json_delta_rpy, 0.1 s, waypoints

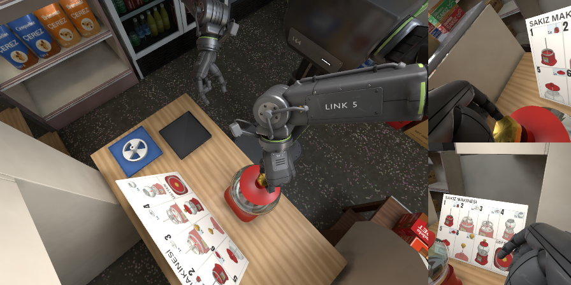R 457 -74 1194, -2 65 -76, 100 3 0, 33, tips 13 8 105, 13 71 106, 5 37 63, -9 34 56, -18 33 50. L 512 188 1169, 0 0 -100, -44 -90 0, 18, tips 12 -18 104, 13 -59 105, 5 -38 52, -9 -36 47, -18 -35 43. Base. Camera 682 199 1667, -25 -31 -92, -77 64 -1

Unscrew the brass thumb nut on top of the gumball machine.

{"right": {"position": {"x": -0.2, "y": -0.8, "z": -0.1}, "grip": 0.42, "thumb": {"thumb_x": 0.1, "thumb_y": -0.8, "thumb_z": 0.0}, "index": {"index_x": 0.0, "index_y": 0.2, "index_z": 0.0}, "middle": {"middle_x": 0.0, "middle_y": 0.0, "middle_z": -0.2}, "ring": {"ring_x": -0.1, "ring_y": -0.9, "ring_z": -0.2}, "little": {"little_x": -0.5, "little_y": -0.1, "little_z": -0.4}}, "left": {"position": {"x": 0.4, "y": 0.3, "z": -0.3}, "rotation": {"roll": 0.0, "pitch": 0.1, "yaw": -17.0}, "grip": 0.05, "thumb": {"thumb_x": 0.0, "thumb_y": 1.0, "thumb_z": 0.0}, "index": {"index_x": 0.0, "index_y": -1.0, "index_z": 0.0}, "middle": {"middle_x": 0.0, "middle_y": 0.0, "middle_z": -0.1}, "ring": {"ring_x": 0.8, "ring_y": 0.6, "ring_z": 0.6}, "little": {"little_x": 0.6, "little_y": 0.9, "little_z": 0.9}}, "base": {"forward": 0.5, "left": 0.5, "turn_left": 0.0}}
